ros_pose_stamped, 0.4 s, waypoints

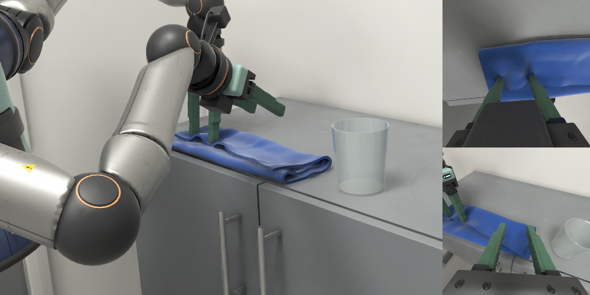R 457 184 913, 42 74 -52, 87 -50 -1, 40. L 334 362 825, -7 -9 -99, 69 -72 1, 49. Camera 529 -833 1165, -13 95 -29, 99 12 -7
right_pose: {position: {x: 0.4570, y: 0.1842, z: 0.9132}, orientation: {x: -0.754, y: -0.436, z: -0.424, w: 0.249}}
right_gripper: {position: 0.0398}
left_pose: {position: {x: 0.3337, y: 0.3623, z: 0.8250}, orientation: {x: 0.926, y: 0.372, z: -0.051, w: 0.026}}
left_gripper: {position: 0.0493}

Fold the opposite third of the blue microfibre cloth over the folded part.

right_pose: {position: {x: 0.4574, y: 0.1843, z: 0.9129}, orientation: {x: -0.754, y: -0.436, z: -0.424, w: 0.249}}
left_pose: {position: {x: 0.3338, y: 0.3624, z: 0.8301}, orientation: {x: 0.927, y: 0.371, z: -0.052, w: 0.025}}
left_gripper: {position: 0.0494}
